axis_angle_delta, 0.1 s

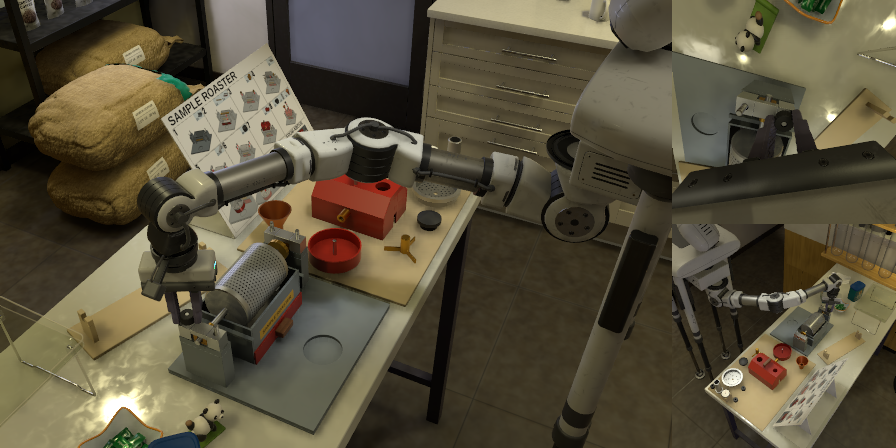R 703 476 147, 0 1 -100, 82 58 1, 24. Base. Camera 73 991 947, 43 -66 -62, -84 -55 0

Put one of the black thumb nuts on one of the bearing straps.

position: 0.0 -0.1 -0.2; rotation: -0.01 0.01 -1.00 29.5; gripper: 0.0
base: 0.0 0.0 0.0
